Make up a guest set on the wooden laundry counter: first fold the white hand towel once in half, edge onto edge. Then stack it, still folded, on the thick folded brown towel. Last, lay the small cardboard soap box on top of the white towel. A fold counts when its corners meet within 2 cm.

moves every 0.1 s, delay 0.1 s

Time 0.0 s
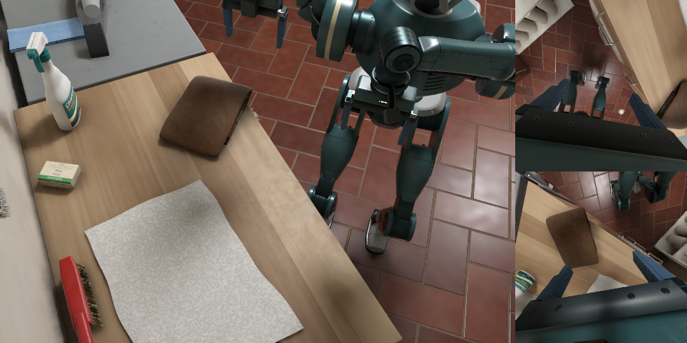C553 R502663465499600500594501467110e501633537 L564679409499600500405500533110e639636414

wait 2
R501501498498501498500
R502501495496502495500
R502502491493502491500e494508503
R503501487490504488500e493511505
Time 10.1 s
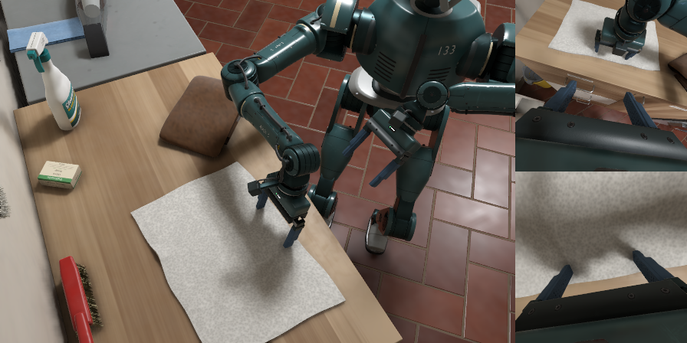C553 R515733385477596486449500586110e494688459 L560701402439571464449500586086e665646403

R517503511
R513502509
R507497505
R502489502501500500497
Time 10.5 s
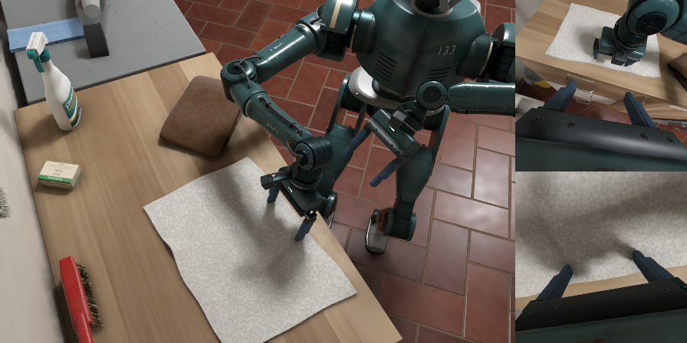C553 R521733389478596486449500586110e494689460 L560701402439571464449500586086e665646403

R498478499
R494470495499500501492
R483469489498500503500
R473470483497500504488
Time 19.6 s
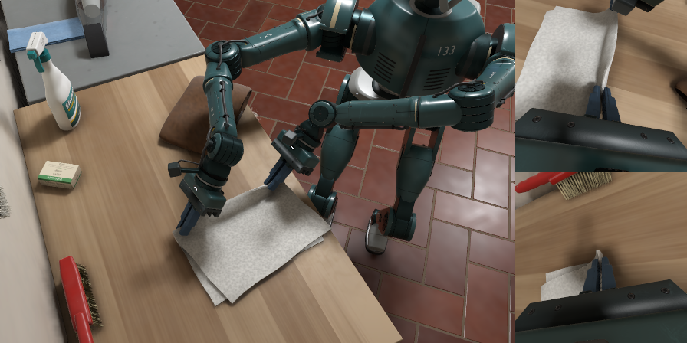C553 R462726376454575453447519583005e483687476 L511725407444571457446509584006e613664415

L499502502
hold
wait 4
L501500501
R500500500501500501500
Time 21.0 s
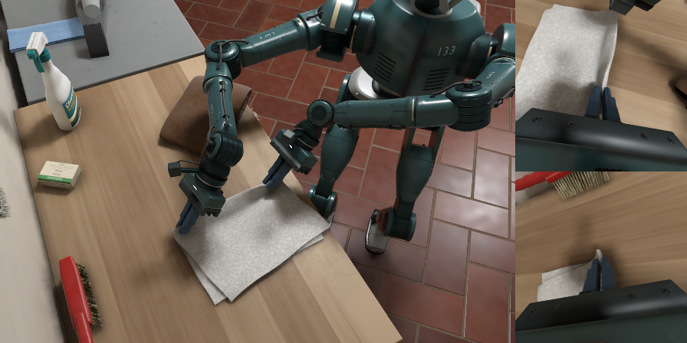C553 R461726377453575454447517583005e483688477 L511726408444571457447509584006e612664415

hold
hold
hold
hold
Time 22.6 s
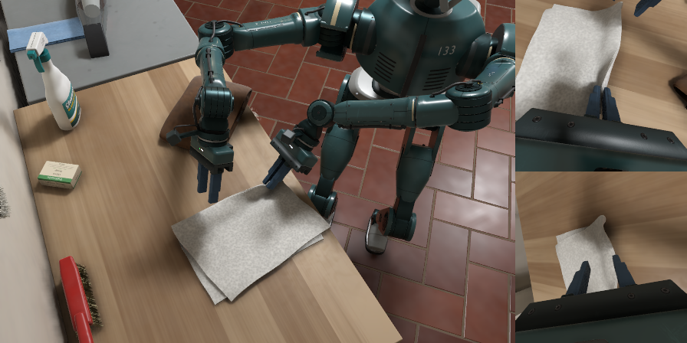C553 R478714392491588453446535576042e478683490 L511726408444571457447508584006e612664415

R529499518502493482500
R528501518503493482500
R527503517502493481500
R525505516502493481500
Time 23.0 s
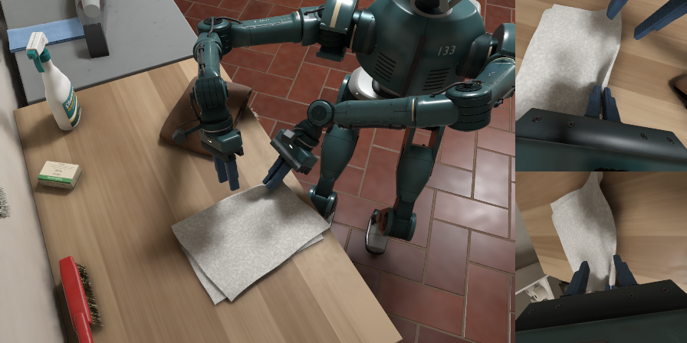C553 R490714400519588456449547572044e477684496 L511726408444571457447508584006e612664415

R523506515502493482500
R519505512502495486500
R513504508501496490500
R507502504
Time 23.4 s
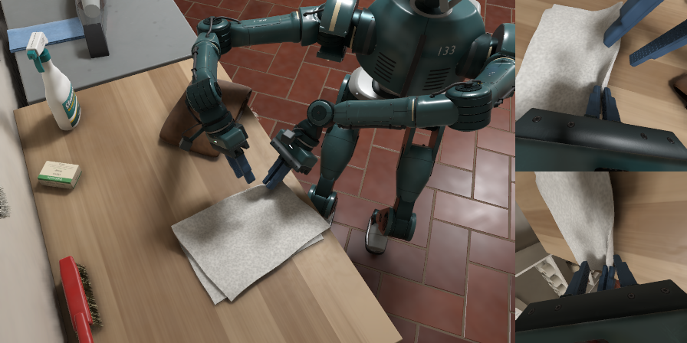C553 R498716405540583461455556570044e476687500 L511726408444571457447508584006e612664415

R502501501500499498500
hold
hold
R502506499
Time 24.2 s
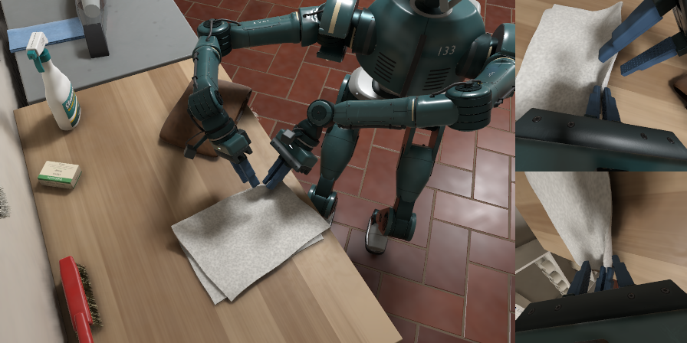C553 R501721405545580462456558569039e477689501 L511726408444571457447508584006e612664415

R507514494500500500497
R505511495
R504508496
R503504498
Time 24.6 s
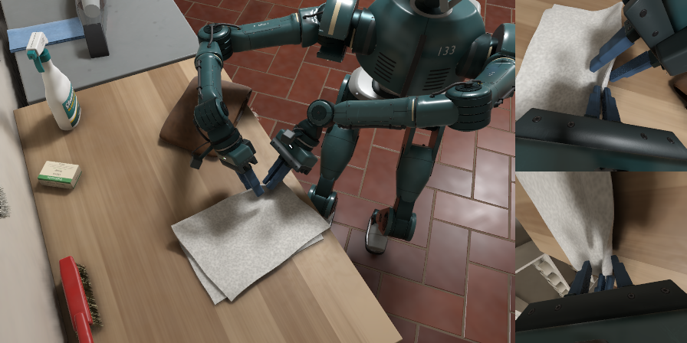C553 R504727403545581462456558569036e477691499 L511726408444571457447508584006e612664415

hold
R500500500
R500500500500501500464
Re499495502
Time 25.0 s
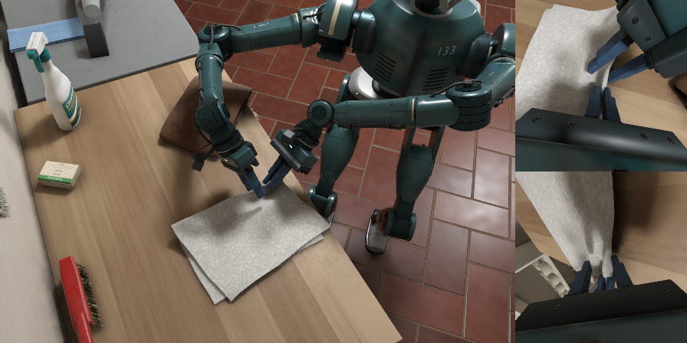C553 R505728403545581462456558569036e477691498 L511726408444571457447508584006e612664415

hold
hold
hold
hold
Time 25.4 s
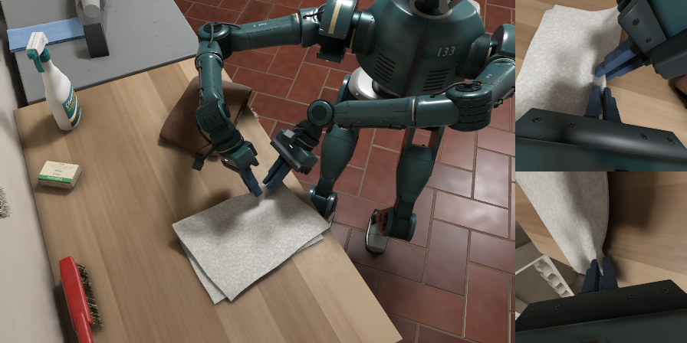C553 R504728403545581462456557569007e477690499 L511726408444571457446509584008e612665415

hold
hold
hold
L499501501501500501540
L499501501501500501540
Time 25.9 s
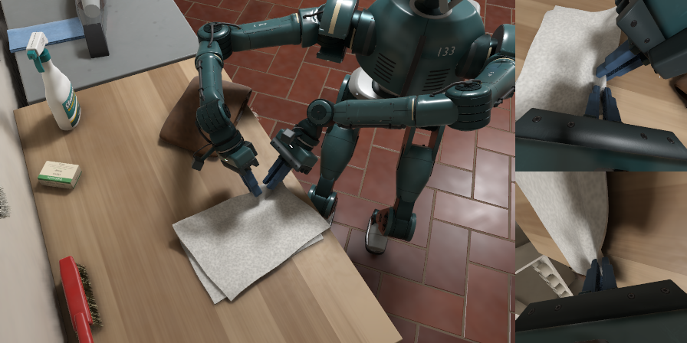C553 R504728403544581462456557569006e477690499 L511726408444571456447510584008e612664416

L500501501501500500540
hold
hold
hold
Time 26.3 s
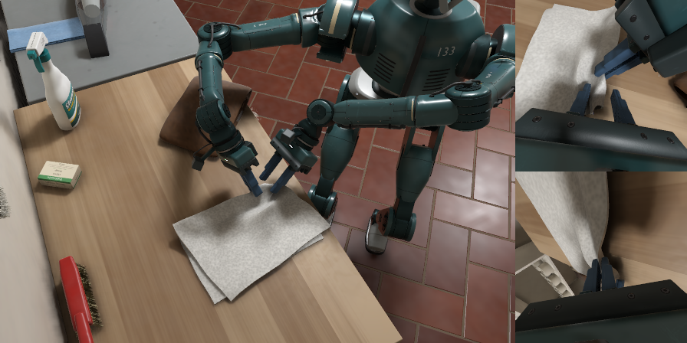C553 R505727403545580461456558569005e477690499 L511726408444571457447509584042e611664416

hold
hold
L500499500
L502496501
L505491503500500500507
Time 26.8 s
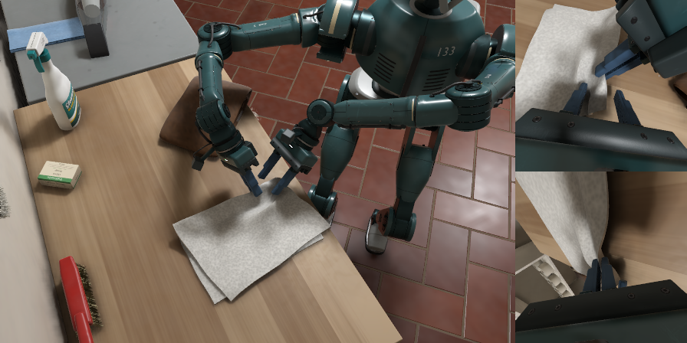C553 R505728403545581461456558569005e477690499 L511726408444571457447509584050e612664415

L509484507
R499500501 L513477509500501501514
R497500507 L519475508500504501500
R495499514500499501500 L525477506501507500508
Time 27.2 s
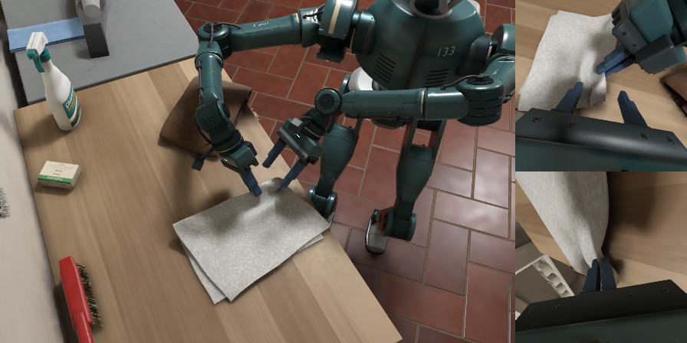C553 R504728403545581461456558569005e477690499 L515718411443570458447509585064e615660414

R492499521 L530483503502511500500
R491498526 L533487500503515500509
R490496527499499501500 L534489497503517500500e548493479
R490493527 L535490497503518501510e550495482
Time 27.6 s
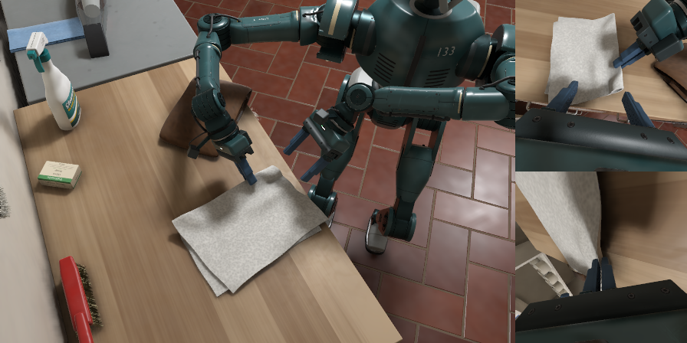C553 R501727412544581461455557568005e476689507 L528711412436571470463506593081e630654407

R490490527 L536490497503518501500e551499485
R490490527500499501500 L536491496503518500508
R489489527 L533491496503516500500
R489489527 L529492498502515501500
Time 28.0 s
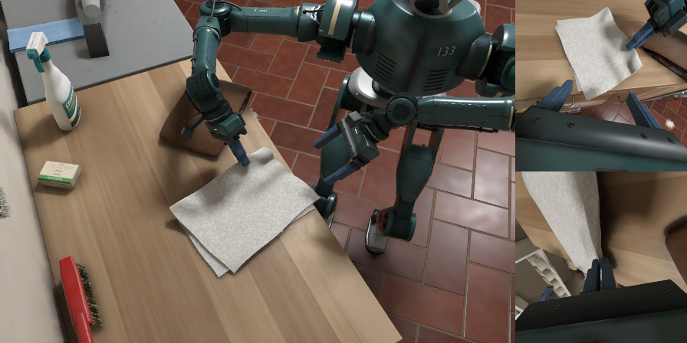C553 R497723423544581461453558567004e476686518 L543707411430571490488502599098e651653401

R490489527500499501500 L521494499502511501500
R490489525 L512497499501507500500
R492491521 L505499499
R494494515499500500500 L501499499500501500503
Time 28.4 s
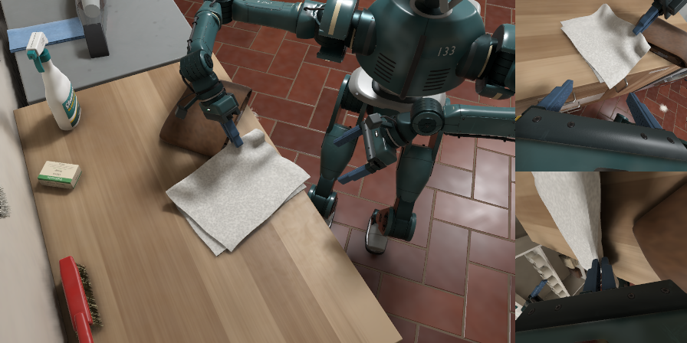C553 R492718434543581461452557567004e478682529 L551705410429571501502500600098e663657398

R497497509
L500500500
R500500500
hold
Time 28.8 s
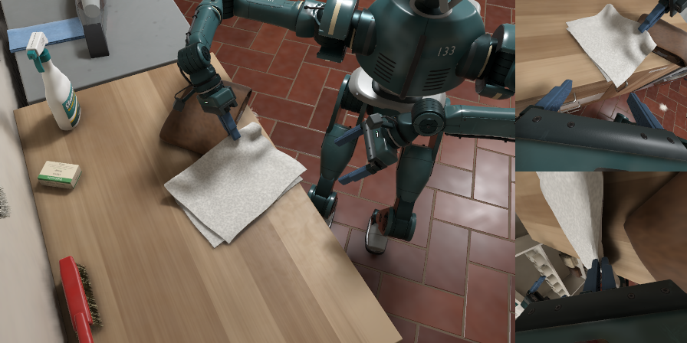C553 R491717437543581460452558566004e480681533 L551704410429571501502500600101e664658398

hold
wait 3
R499498508500498501500
R497497516500497501500
R496496525500497501500
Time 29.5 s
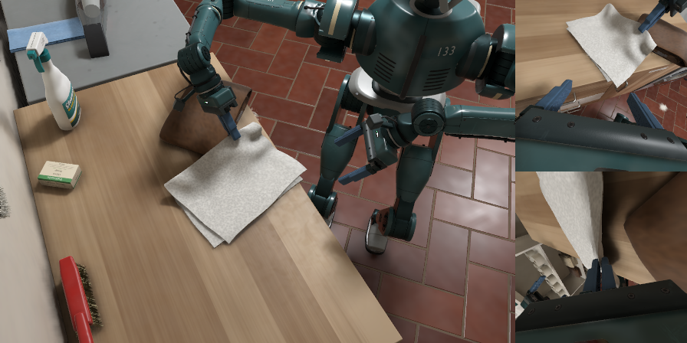C553 R491717438543581461451557566004e480681534 L551705410429571501502500600101e664658398

R495497530500496501500
R493498532500495502500
R492500532500495502500
R491501532500495502500
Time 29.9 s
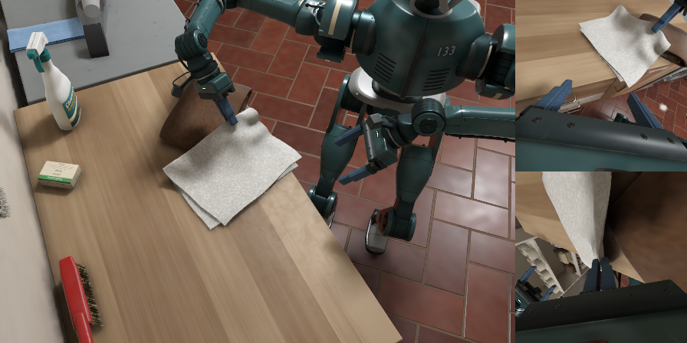C553 R489715450543582463447557563004e484678543 L551704410429571501502500600101e664658398

R489501532500495502500
R488501531500494502500
R486501529500495501500
R485502529501496502500
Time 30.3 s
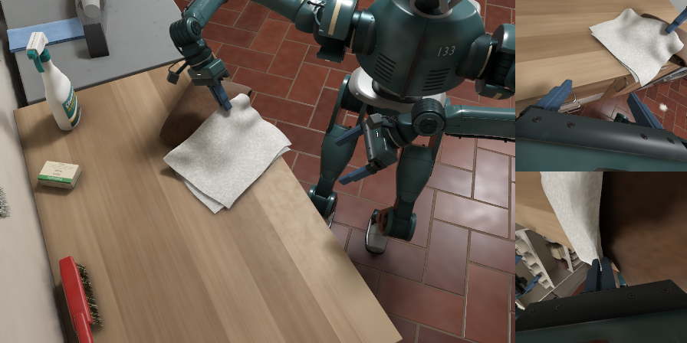C553 R484716463544583466441555559004e489676552 L551704410429571501502500600101e664658398

R484502529501497503500
R483503529501499504500
R482503528502500504500
R481502527502501504500
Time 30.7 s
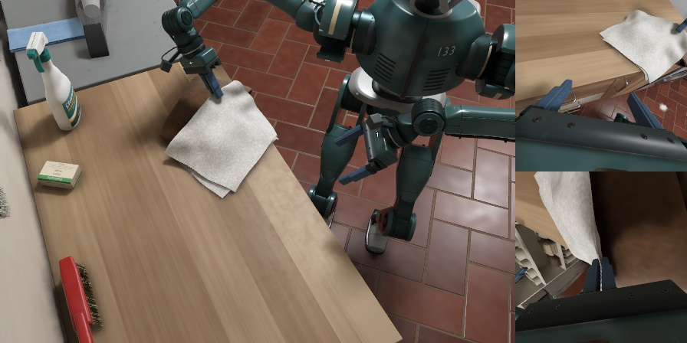C553 R477717476542585468437553557004e493674557 L551704410429571501502500600101e664658398

R481502527502501504500e509500510
R481502528502501504500e507514510
R482501528502500504500e504529508
R482501527502500504500e502539504 Le500499500
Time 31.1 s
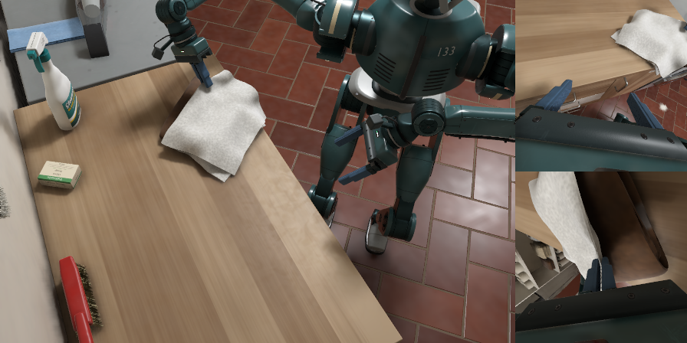C553 R470717487537588470435548559004e497676562 L551704410429570501502500600101e664658398

R483502526502500504500e500545498
R485501522502500504500e498543493
R488501517502500503500e497541488
R493501510e497526490
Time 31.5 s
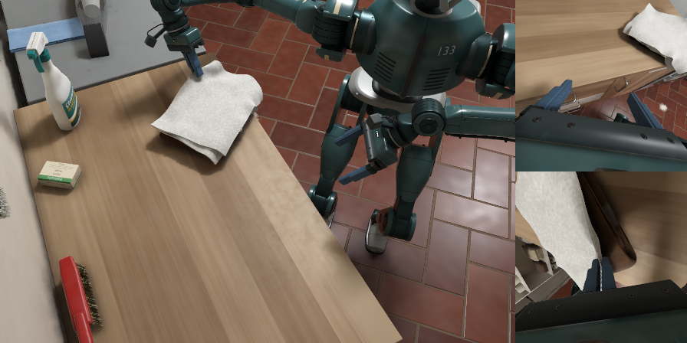C553 R463718498533590471433544560005e497693562 L551704410429571501502500600101e664657398

R497500503e499509496
R499500501500501500500e500503499
Re500500500
hold
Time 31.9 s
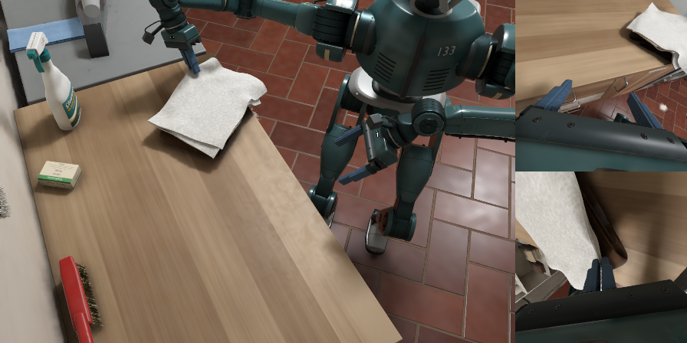C553 R461718500532591472433542561005e496700559 L551705410429571501502500600101e664657398

hold
hold
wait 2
R497500500501501501500
R494501501501503501500
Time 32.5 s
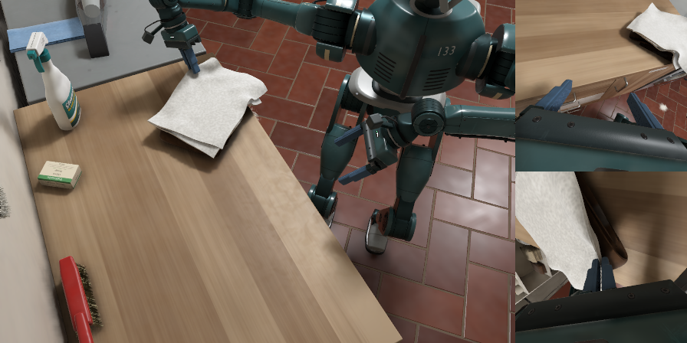C553 R461718500532590471433543561005e497700559 L551704410429571501502500600101e664657398

R490501502501505501500e500494502
R487501503501506501500e499490502
R488501502501506501500e500492502 L500500500
R492501501500504501525e500493502
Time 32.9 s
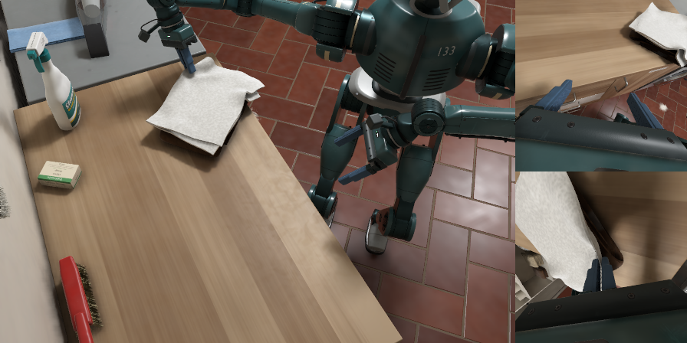C553 R458718501530591471436542565005e496697559 L551705410429571501502500600101e664657398

R496500501
hold
R500500500
hold
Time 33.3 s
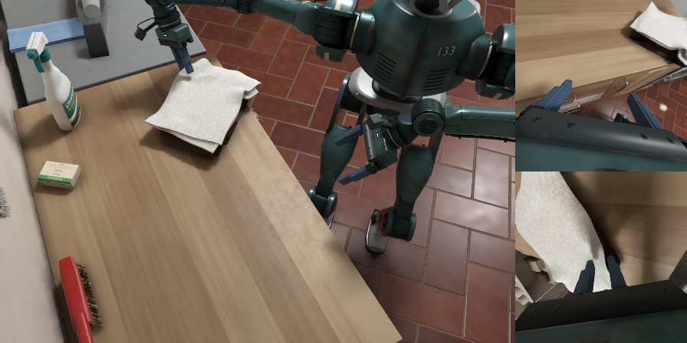C553 R455718501527591470439541567029e496695560 L551705410429571501502500600101e664658398

hold
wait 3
R496492505501502501505e499495500
R492484508502503501516e498488500
R491478505502503503500e496482499
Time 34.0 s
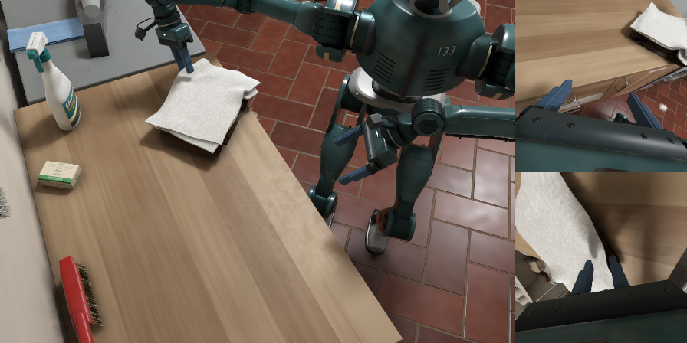C553 R454717502527592470439540568030e496695560 L551705410429571501502500600101e664657398

R493476497502502504530e495482497
R500476480503501506500e493477495
R507481465503500508539e492476494
R512492455503496510500e490484489
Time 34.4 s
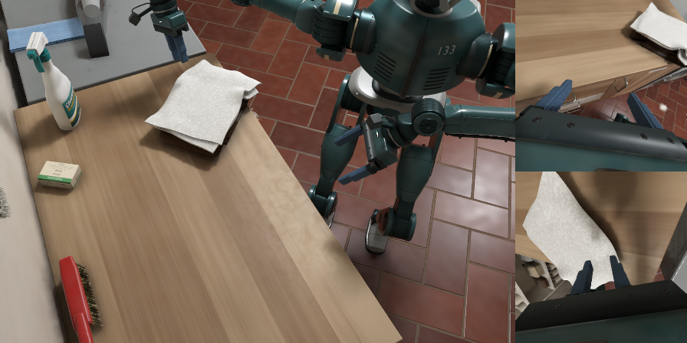C553 R452707500520594472439535572037e494687559 L551705410429571501502500600101e664657398

R512501454503491511531
R511507453504488512500
R511508453504487512522
R512508453504487512500
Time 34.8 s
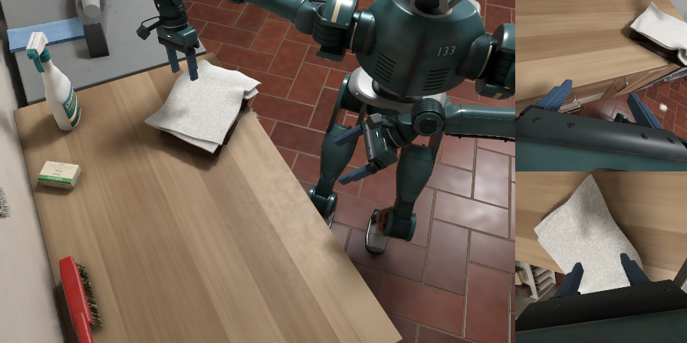C553 R456706484509597477429522567068e489682552 L551704410429571501502500600101e664657398

R512508455503488512508
R510507461503490510500
R507505470502492508500
R504503484501495504500
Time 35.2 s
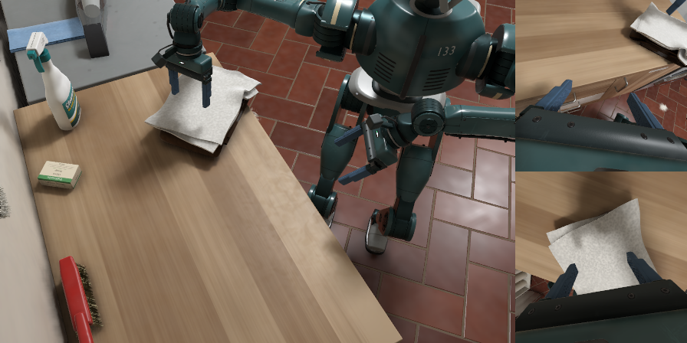C553 R461710463495599484415504552090e482681540 L551705410429571501502500600101e664657398

R502501495
R500500500
hold
R500500500500501500503
R503501501500506500500
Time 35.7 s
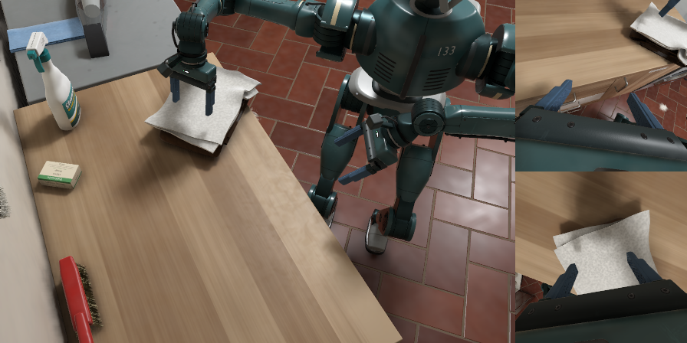C553 R463711458492599485412500548090e481681536 L551705410429571501502500600101e664657398

R506501503500511500503
R508502504500516500500
R509502504500519499500
R510502504501520499500
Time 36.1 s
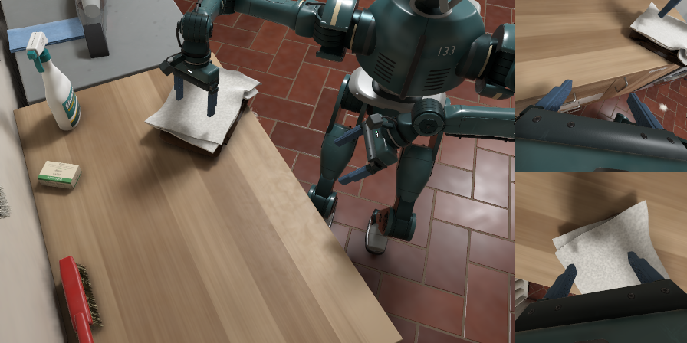C553 R465711459489598486420500560093e481681537 L551705410429571501502500600101e664657398

R510502504501520499505
R510502504500520499500
R510502504500520499500
R510502505500520499500
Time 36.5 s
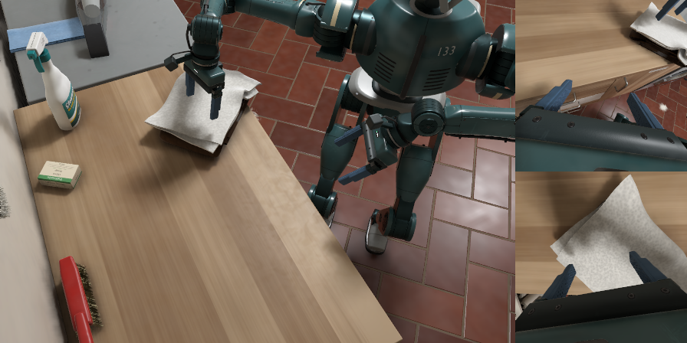C553 R469712461487599490441501581098e481681538 L551705410429571501502500600101e664657398

R510502504501520499504
R510502504501520499500
R510502504501520499500
R510502504500520500500
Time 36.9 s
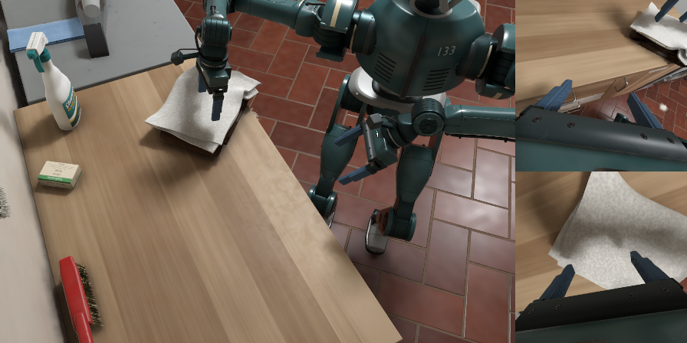C553 R473713463486599494467501595102e481681538 L551705410429571501502500600101e664657398

R510502504500520500504
R510502504500520499500
R510502504501520499500
R510502504501520499500
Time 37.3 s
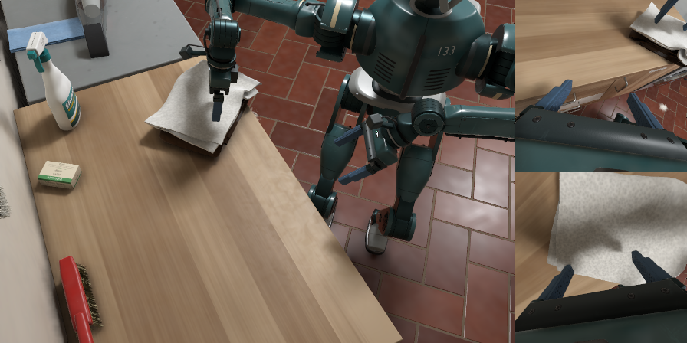C553 R477714464485599499496501600106e481680537 L551705410429571501502500600101e664657398

R510502504500520499504
R509504504500518499500
R509507504500515499500
R507512504501509499500
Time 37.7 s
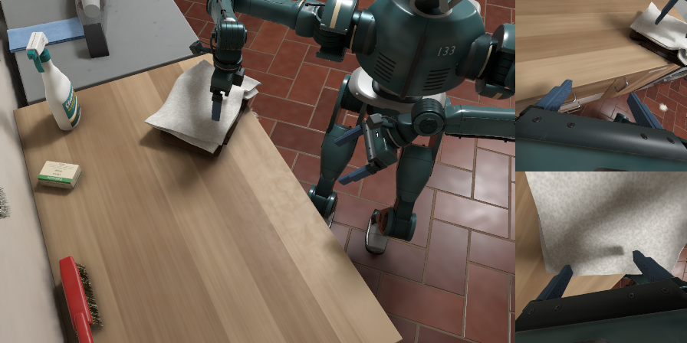C553 R481714466486599503522501598110e481680537 L551705410429571501502500600101e664657398

R505515504
R504514504500501500500e502502507
R503511504e502502507
R502509504e502501506
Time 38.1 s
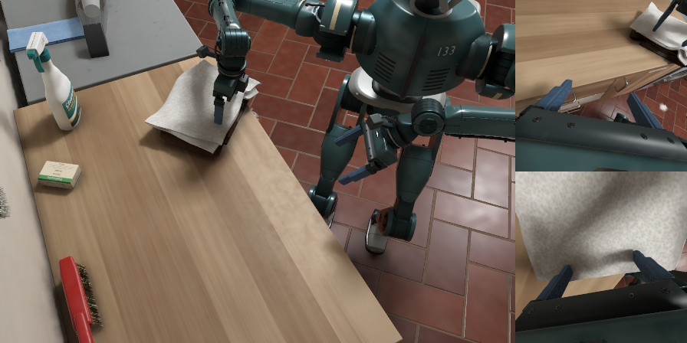C553 R484719468487599505532500595110e482681538 L551705410429571501502500600101e664658398

R501508503e502500505
R501505503
hold
hold
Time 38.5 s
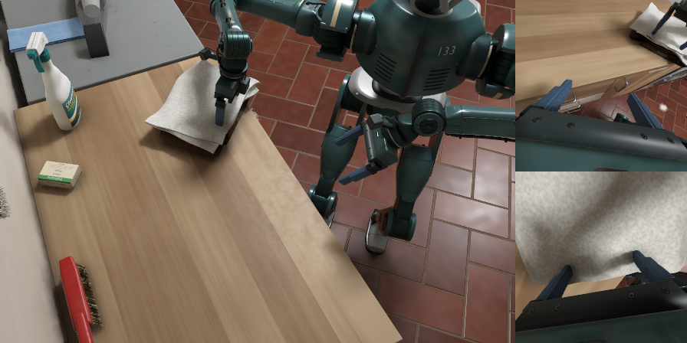C553 R484722469487599504533501594110e482681540 L551705410429570501502500600101e664657398

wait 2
R499503500
R499502498
R497502495501501500500
R496502492500502500500
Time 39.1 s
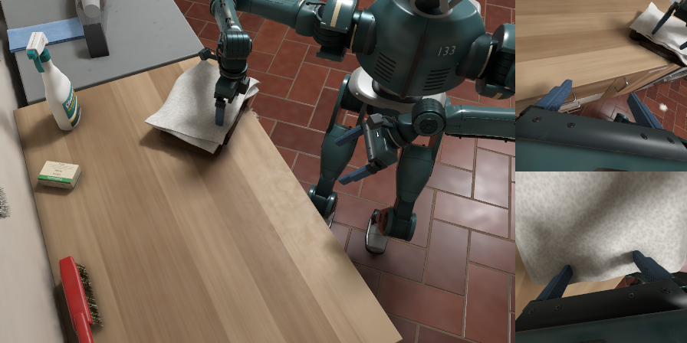C553 R484722469487599504533500594110e482681540 L551705410429570501502500600101e664657398

R495502491500502500500
R495502491500502500500
R495502491500502500500
R495502491499502500500
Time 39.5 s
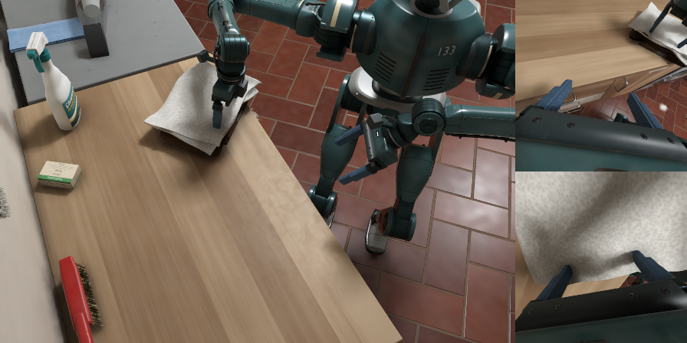C553 R483722466487599505536499593110e481681536 L551704410429570501502500600101e664657398

R495502491
R496502492500501501500
R497502495500501501500
hold
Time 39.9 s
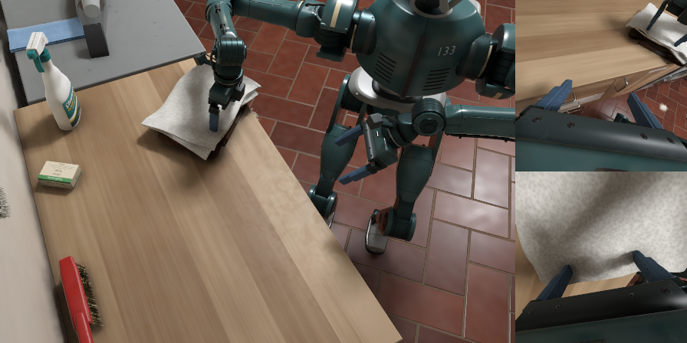C553 R481722463487599506538500593110e480681533 L551704410429570501502500600101e664657398

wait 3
R500501499
hold
R499501497
R498501496500501500500
R497501494
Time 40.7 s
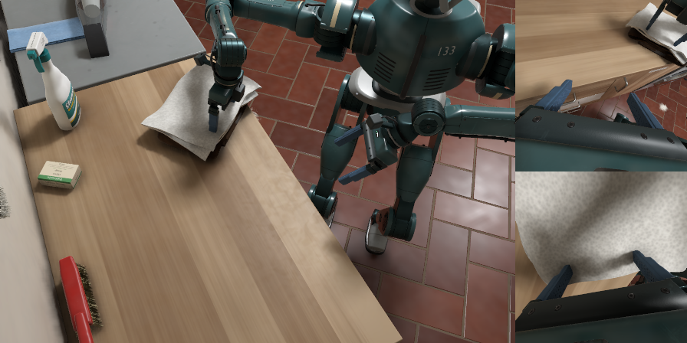C553 R481722462487599505538500592110e480681533 L551704410429571501502500600101e664657398

R497501493500501500500
R497501493499501500500
R497501494499501500500
hold
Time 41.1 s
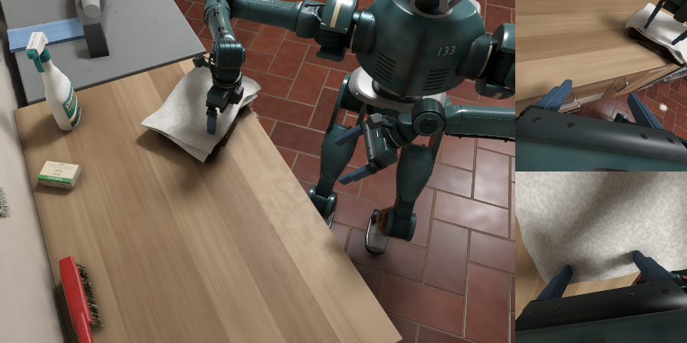C553 R480722460487599506540500592110e479682531 L551704410429571501502500600101e664657398

hold
R499501499500500500500
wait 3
R500500499
R499500497500501500500
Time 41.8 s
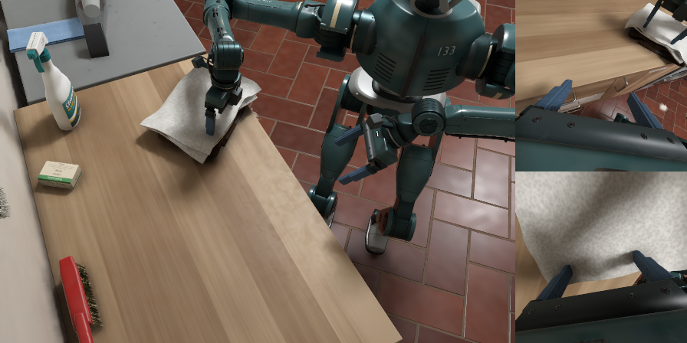C553 R480722460487599506541500591110e479682530 L551704410429570501502500600101e664657398

R497500495500503500500
R496501494500503500500
R496501494500503500500
hold
